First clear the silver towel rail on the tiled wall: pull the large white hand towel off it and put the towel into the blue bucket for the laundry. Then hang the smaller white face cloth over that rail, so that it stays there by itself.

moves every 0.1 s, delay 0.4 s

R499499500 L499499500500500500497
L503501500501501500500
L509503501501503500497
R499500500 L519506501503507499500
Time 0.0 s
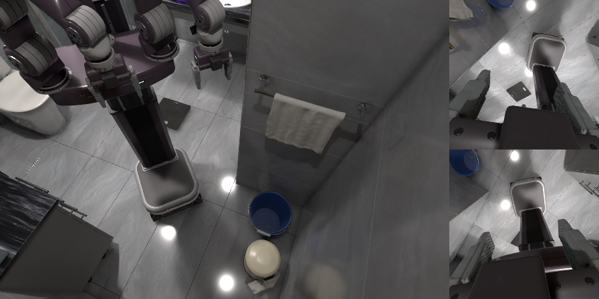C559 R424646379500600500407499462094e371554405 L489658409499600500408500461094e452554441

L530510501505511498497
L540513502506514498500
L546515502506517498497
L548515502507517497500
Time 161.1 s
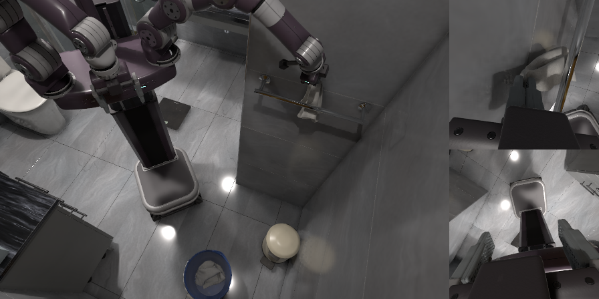C559 R424653379499600500407499462094e369562406 L580670421540583538466552421005e500590424

L485513474500500501500
L486516475
L488518476
L489520478
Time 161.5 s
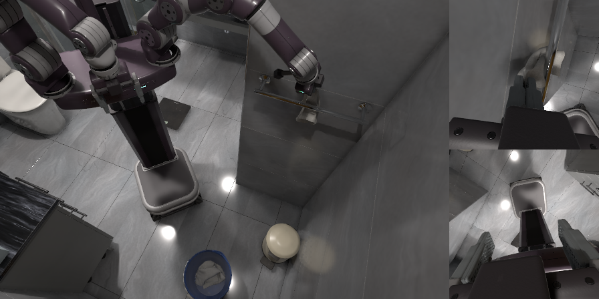C559 R424653379499600500407499462094e369562406 L575672411541583538467552421005e498590419

L490523482501500499500
L491526486502500498500
L494528492502500498500
L497529498503500499500
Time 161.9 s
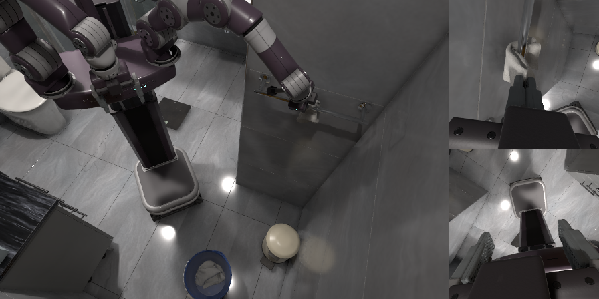C559 R424653379499600500407499462094e370562406 L570680400540583538466552421005e498595412

L500528503503500499500
L501526507
L502523511
L503521514500500499500
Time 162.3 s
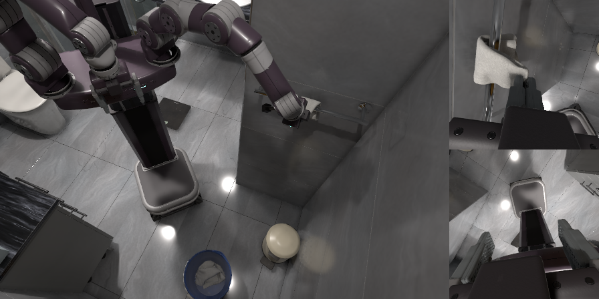C559 R424653379499600500407499462094e369562406 L567692395541581541468555423005e499604406

L504518515
L504515513
L502511510
L501506507
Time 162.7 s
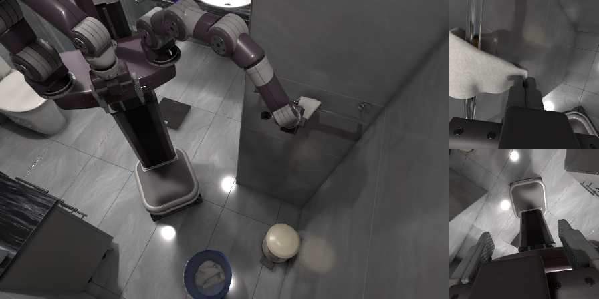C559 R424653379499600500407499462094e369562406 L569704398541580543468557424005e502612404

L500502504
hold
hold
hold
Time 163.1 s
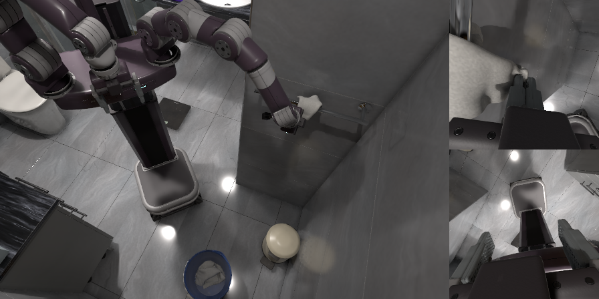C559 R424653379499600500407499462094e369562406 L571710403542580543468557424005e504617406

L498499500
hold
hold
hold
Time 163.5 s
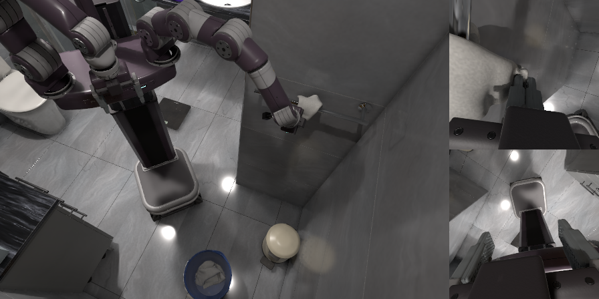C559 R424653379499600500407499462094e369562406 L571711404542580543468557424005e505617407

hold
hold
hold
hold
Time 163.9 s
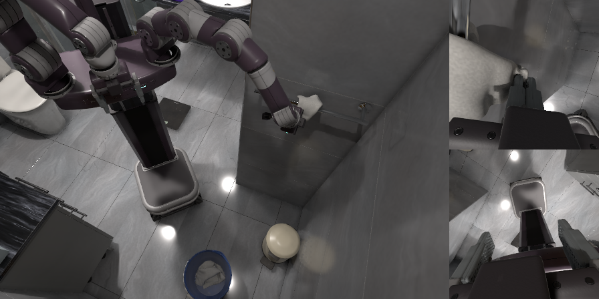C559 R424653379499600500407499462094e369562406 L571711404542580543468557424005e505617407

L499498501500500500518
hold
hold
L498499501
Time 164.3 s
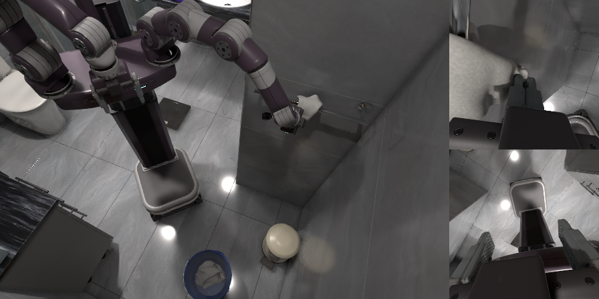C559 R424653379499600500407499462094e369562406 L571711404542580543468557424005e505617407

hold
L498498499
L497497497
L494495493
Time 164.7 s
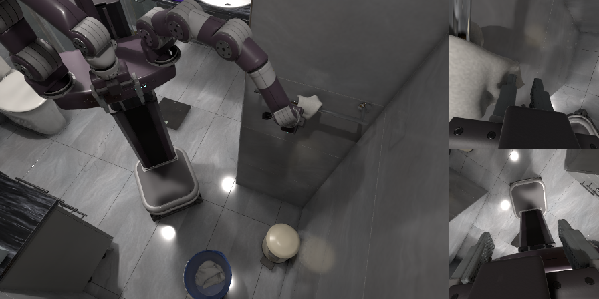C559 R424653379499600500407499462094e369562406 L571711404542580543468557424023e505617407

L492493489500500499511
L490491485499501500500
L487490481498501501521
L485490474495501502500
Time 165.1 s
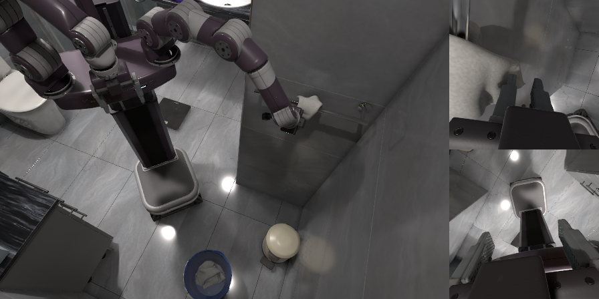C559 R424653379499600500407499462094e369562406 L570710403542580543468557424023e504617406

L482491467491502504512
L479490462488503506500
L477490458487503507500
L478490458486503507500
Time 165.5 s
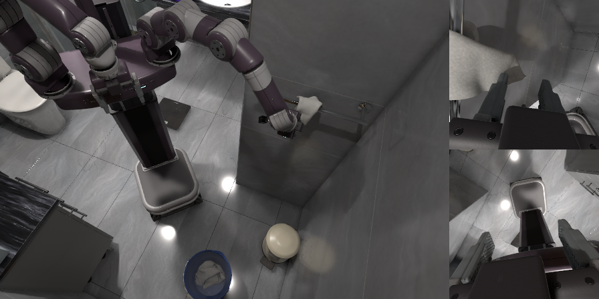C559 R424653379499600500407499462094e369562406 L566707395542581541467555423046e501615403

L480490461486503506500
L484493469489503505500
L488495479493502504503
L493496489496501503500
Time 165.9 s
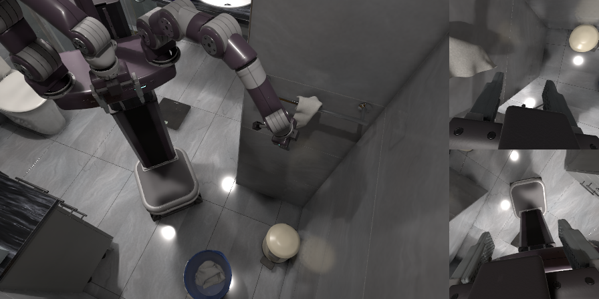C559 R424653379499600500407499462094e369562406 L557703378536590524460539417058e497609400

hold
L499499500499500500500
L499499501
hold
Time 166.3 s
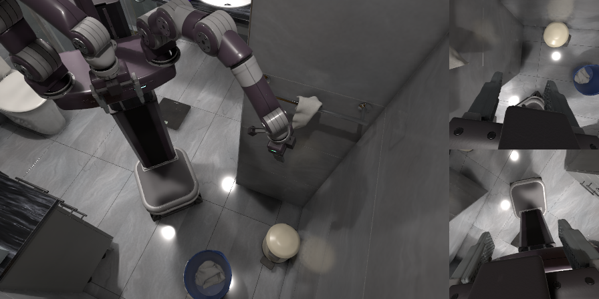C559 R424653379499600500407499462094e369562406 L552701366531595511455524414061e494606399

hold
hold
hold
hold
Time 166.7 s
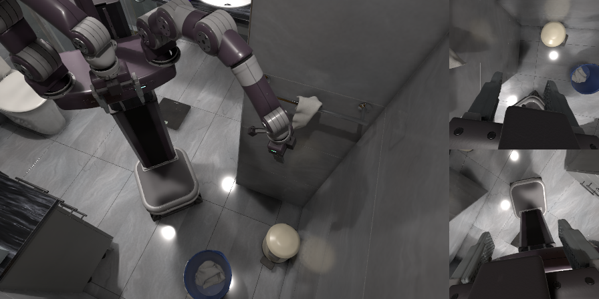C559 R424653379499600500407499462094e369562406 L552701365530595510455523414061e494606399

hold
R498500501 L498500501
R498503501e500504500 L498502501e501502499
R498507501e500508500 L498506501e501506499
R498511500e500512500 L499510500e500511500
R498514500e501515500 L499514500e500516500
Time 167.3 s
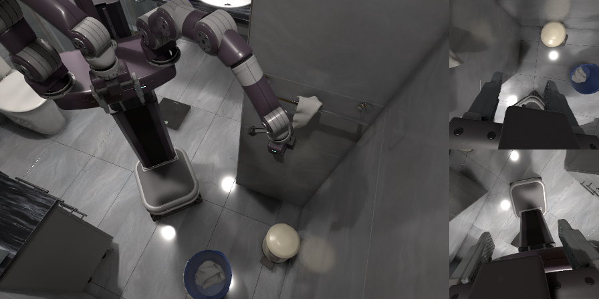C559 R424653379499600500407499462094e369562406 L552701365530595510455523414061e494606399

R499518501e501517499 L498517501e500518500
R499521501e502518499 L498520501e501520499
R498520501e502518499 L499520501e501520499
R498518501e501517499 L499518501e501519499
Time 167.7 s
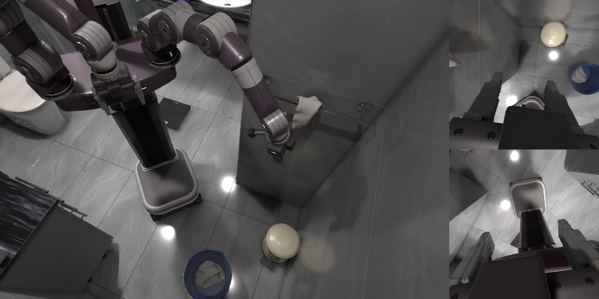C559 R424656379499600500407499462094e369565406 L552704365530595510455523414061e494608398

R498516501e500516500 L499514500e500517500
R498516501e500517500 L498515500e500517500
R498516501e500517500 L498515501e500517500
R498516500e501517500 L498516501e500517500
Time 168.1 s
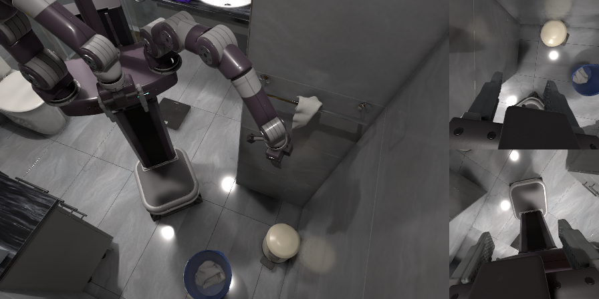C559 R424665379499600500407499462094e370573406 L552713365530595510455523414061e494617398

R498515500e500516500 L499514500e500516500
R499515501e500516500 L499514500e500517500
R499517501e501517500 L499515501e500518500
R498516501e500517500 L499515501e500517500
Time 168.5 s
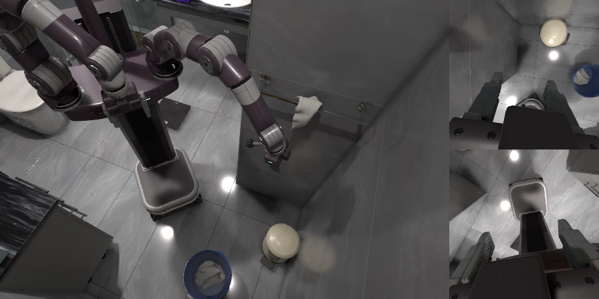C559 R424672379499600500407499462094e370580406 L552720365530595510455523414061e494624398

R498516501e500517500 L499516501e500517500
R498515500e500517500 L498515501e500517500
R498517500e501517499 L498516501e500518500
R499516501e501517500 L499515500e500517500
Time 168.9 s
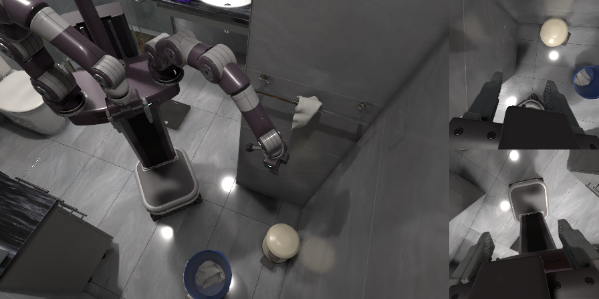C559 R424679379499600500407499462094e370588405 L552727365530595510455523414061e494631398

R499515501e500517500 L499515500e500517500
R498516501e500517500 L498516501e500517500
R498516501e500517500 L498515501e500517500
R498517500e501517499 L499516500e500518500
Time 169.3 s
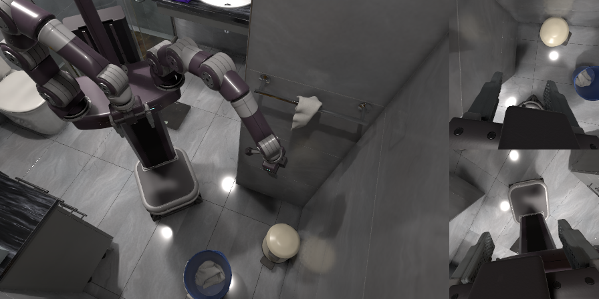C559 R424687379499600500407499462094e370595405 L552735366530595510455523414061e494639398

R499516500e501517499 L499515500e500518500
R499517501e501517500 L499516501e500518500
R499516501e500517500 L499515501e500517500
R498516501e500517500 L499516501e501517500
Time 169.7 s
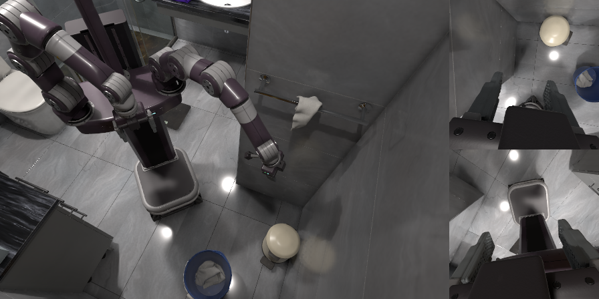C559 R424694379499600500407499462094e370602406 L551742366530595510455523414061e494646398

R498515501e500517500 L498515500e500517500
R498516500e500517500 L498516500e500517500
R499516500e501517500 L499514500e500516500
R499516501e501516500 L499515501e500517500
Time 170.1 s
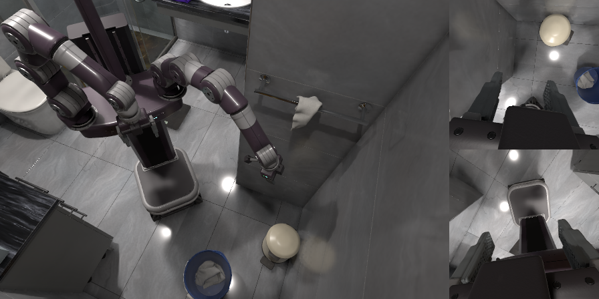C559 R424702379499600500407499462094e370610405 L552750365530595510455523414061e494654398

R498516501e501516500 L499515501e500517500
R498516501e500517500 L499515501e500517500
R499515500e500517500 L499515500e500517500
R499516500e501517500 L499516500e500517500
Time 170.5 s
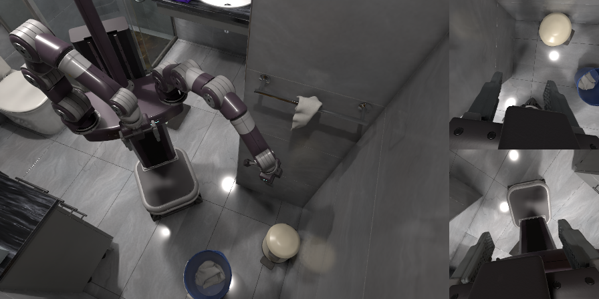C559 R424709379500600500407499462094e370617406 L551757365530595510455523414061e494661398

R499516501e500516500 L499515500e500516500
R498515501e500516500 L499514501e500516500
R498514501e500516500 L498514501e500516500
R498515501e501516500 L499514501e500516500
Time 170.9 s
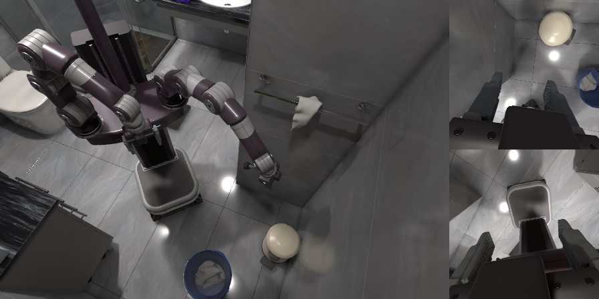C559 R424716379499600500407499462094e370624406 L552764365530595510455523414061e494668398

R499515500e501516499 L499514500e500516500
R499516500e501516499 L499515500e500517500
R499515501e500516500 L499514500e500516500
R499512501e499516500 L499511501e499514501
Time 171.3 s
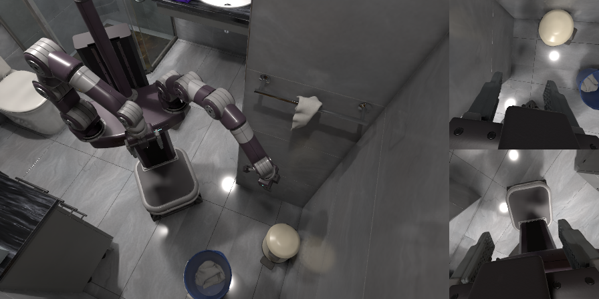C559 R424723379499600500407499462094e370631406 L552771366530595510455523414061e494675398

R498509500e498515501 L498508501e499512501
R498505500e499509500 L499504501e499508501
L499501500
R499500501
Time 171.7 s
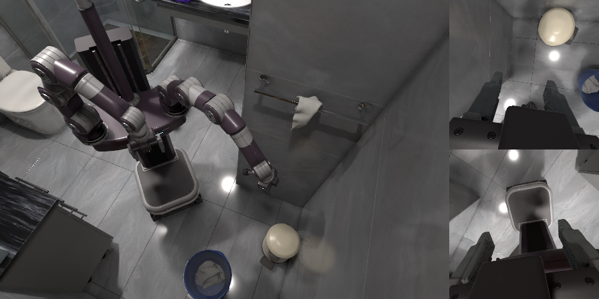C559 R424730379499600500407499462094e370638406 L552778365530595510455523414061e494682398

hold
hold
hold
R499501501e500502500 L499501501e500501500
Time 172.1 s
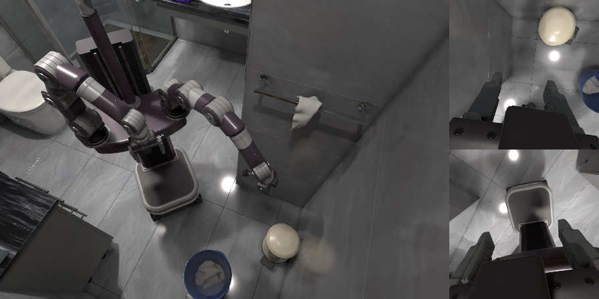C559 R424732379499600500407499462094e369642406 L552781365530595510455523414061e494685399

R499504501e500505500 L499504501e500504500
R499508500e500509500 L499508501e500509500
R499512500e500513500 L499511500e500513500
R498516500e501516500 L499515500e500516500
R498519501e502516499 L498518500e500519499
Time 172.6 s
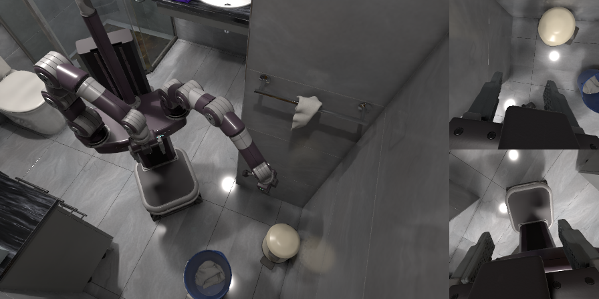C559 R424733379499600500407499462094e369643406 L552781365530595510455523414061e494686398

R499521501e503517499 L499520501e501520499
R499519501e502517499 L499518501e501519499
R499516500e500517500 L499515501e500517500
R498515500e500517500 L499514500e500517500
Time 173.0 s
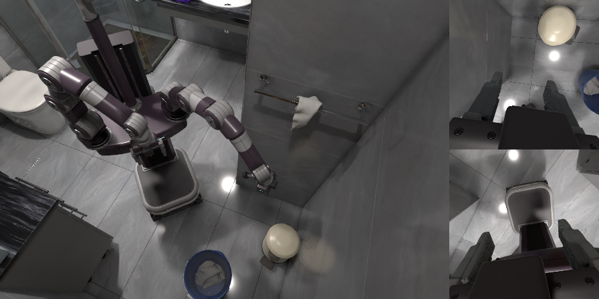C559 R424738379499600500407499462094e370648406 L552786365530595510455523414061e494691398

R498515501e500517500 L499515500e500517500
R499516501e500517500 L499515500e500517500
R499518500e501517499 L499517501e500518500
R499516500e501517500 L499516501e500517500
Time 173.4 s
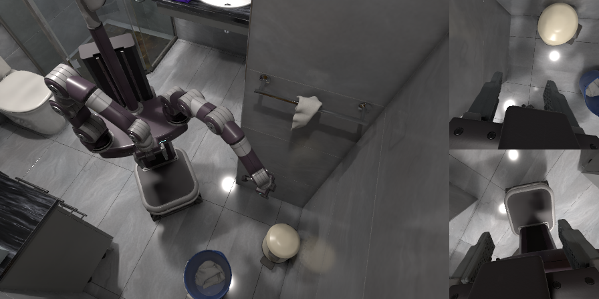C559 R424747379499600500407499462094e370655405 L552795366530595510455523414061e494699398

R499515501e500516500 L499515500e500517500
R499515501e500516500 L499514500e500516500
R498516500e501516500 L499515500e500516500
R498516500e500516500 L499515501e500516500
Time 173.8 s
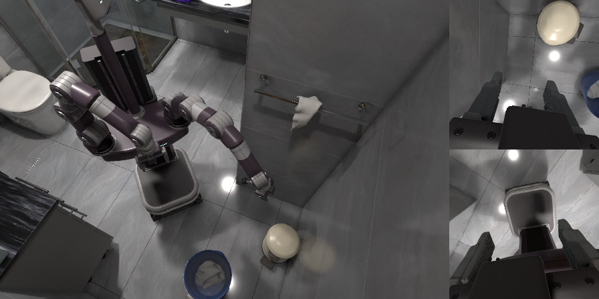C559 R424754379499600500407499462094e370663405 L551802366530595510455523414061e494706398

R499515501e500516500 L499515501e500516500
R499514501e500516500 L499514500e500516500
R499515501e500516500 L499514500e500516500
R499517500e501516499 L499515500e500517500
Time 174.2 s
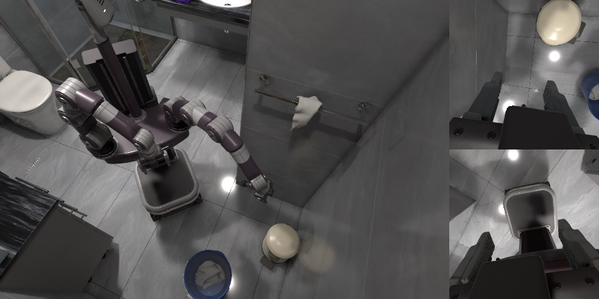C559 R424761379499600500407499462094e370670405 L551809365530595510455523414061e494713398

R499516500e501516499 L499515501e500517500
R499515500e500516500 L499515501e500516500
R499515501e500516500 L499514500e500516500
R499515501e500516500 L499514500e500516500
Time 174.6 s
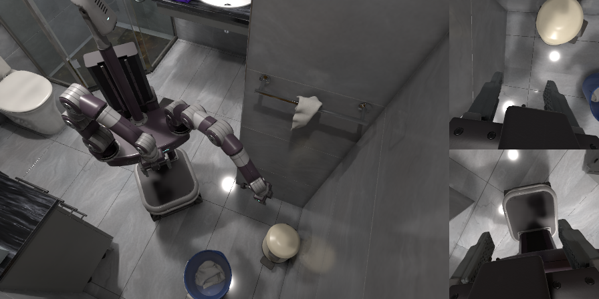C559 R424768379499600500407499462094e370677406 L551816365530595510455523414061e494720398

R499514500e500516500 L499514500e500516500
R499516500e500516500 L499516501e501517500
R499516501e500516500 L500515501e500517500
R499515501e500516500 L500514500e500516500
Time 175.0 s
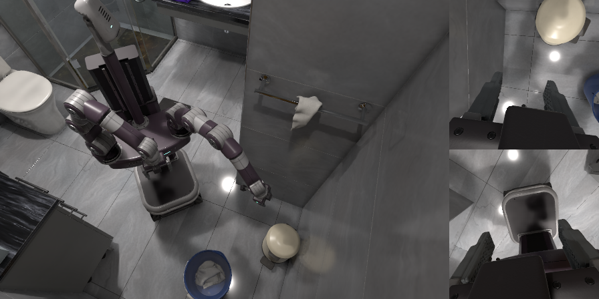C559 R424775379499600500407499462094e370684405 L551824365530595510455523414061e494727398

R498514500e500516500 L499513500e500515500
R498515500e500516500 L499515500e500516500
R499515501e500516500 L499514500e500516500
R500516501e501516500 L499514501e500516500
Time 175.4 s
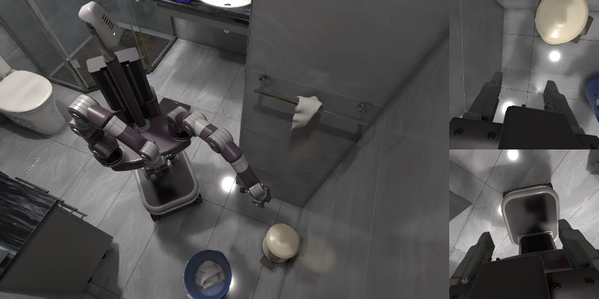C559 R424782379499600500407499462094e370691405 L551831366530595510455523414061e494735398

R499516500e501516499 L499515501e500517500
R499516500e500516500 L499516500e500517500
R499515500e500516500 L499515500e500517500
R499515501e500516500 L499514500e500516500
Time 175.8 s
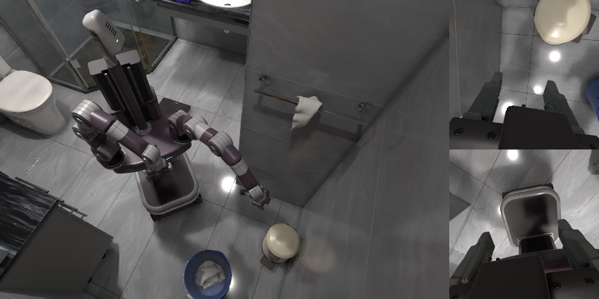C559 R424789379499600500407499462094e370698406 L551837365530595510455523414061e494741398

R499514501e500516500 L500513501e500515500
R499514500e500516500 L500514501e500516500
R499516500e500516500 L499515500e500517500
R499517501e501516500 L499515500e500517500
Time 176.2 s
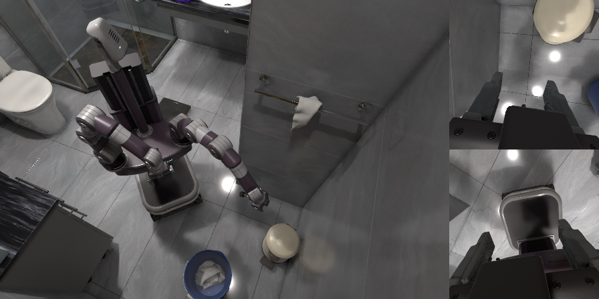C559 R424796379499600500407499462094e370705405 L551845365530595510455523414061e494749398

R499515501e500516500 L499514500e500516500
R499514500e500516500 L499514500e500516500
R499514500e500516500 L499514500e500516500
R499513500e499516500 L500512501e500514501
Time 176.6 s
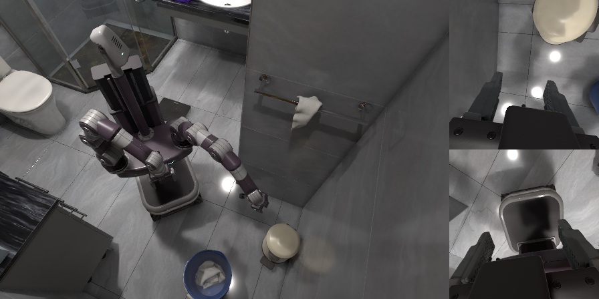C559 R424803379499600500407499462094e370712405 L551851366530595510455523414061e494755398

R499509501e498514501 L500508501e499512501
R499504501e499508501 L499503500e499507501
hold
R499500500
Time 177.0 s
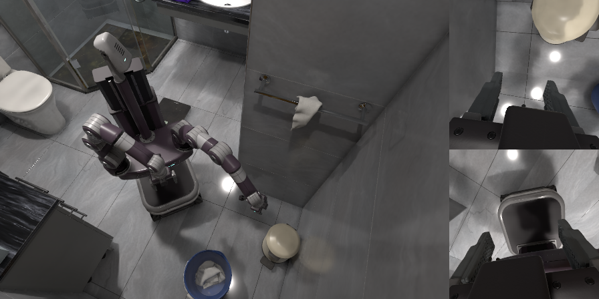C559 R424810379499600500407499462094e370719406 L551858365530595510455523414061e494762398

hold
hold
hold
L500500500
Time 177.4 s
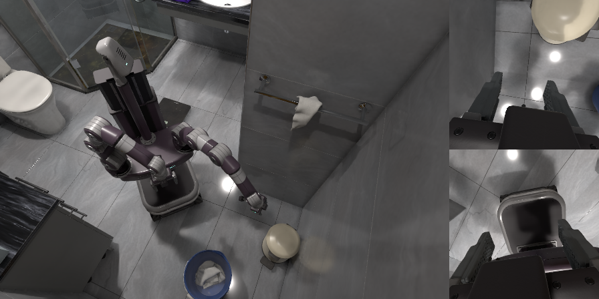C559 R424812379499600500407499462094e369722406 L551860365530595510455523414061e494765399

R499503500e500504500 L500503500e501504500
R499507500e500508500 L499506501e500507500
R499511500e500511500 L499510501e500511500
R499514501e501514500 L499513500e500514500
R500517501e502516499 L499518500e501518499
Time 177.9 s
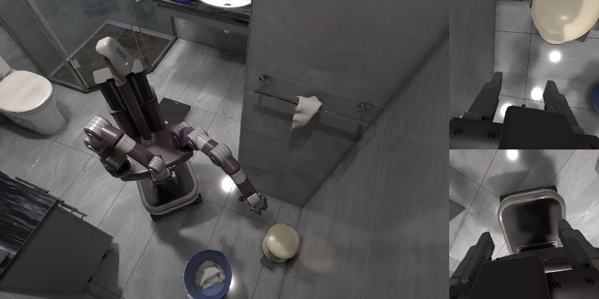C559 R424813379499600500407499462094e369722406 L552861365530595510455523414061e494766398

R500520500e503516499 L499520500e501519499
R499517500e501515499 L500516500e501517500
R498515500e500515500 L500513501e500515500
R499514501e500515500 L499513501e500515500
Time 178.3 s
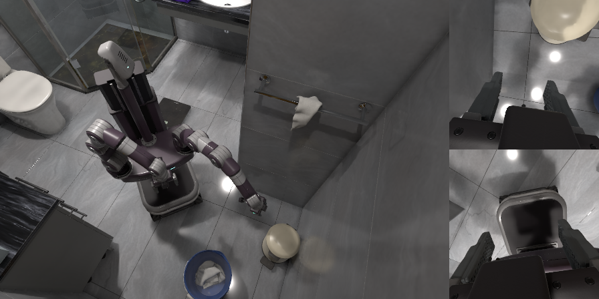C559 R424818379499600500407499462094e370727406 L551867365530595510455523414061e494770398

R499514501e500515500 L499514500e500516500
R499515500e500515500 L500514500e500516500
R499516500e501516500 L500514500e500516500
R499514500e500516500 L499514500e500515500
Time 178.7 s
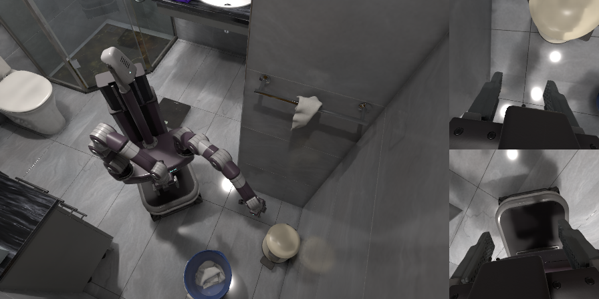C559 R424826379499600500407499462094e370734405 L551874366530595510455523414061e494777398

R499514501e500516500 L499514500e500516500
R499514501e500516500 L499514501e500516500
R500516500e501516500 L500515501e500516500
R500516500e501516499 L500514500e500516500
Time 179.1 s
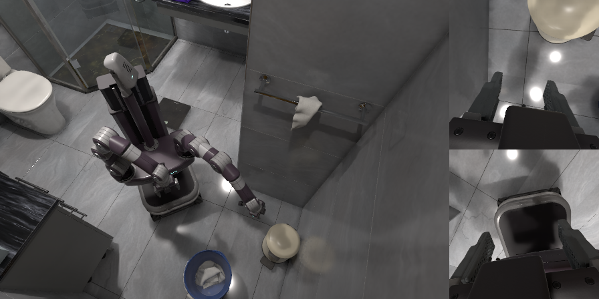C559 R424833379499600500407499462094e370740405 L551881365530595510455523414061e494784398

R499515500e500516500 L499514500e500516500
R499515501e500516500 L499515500e500517500
R499516500e500516500 L500515500e500517500
R499515500e500516500 L500515500e500516500
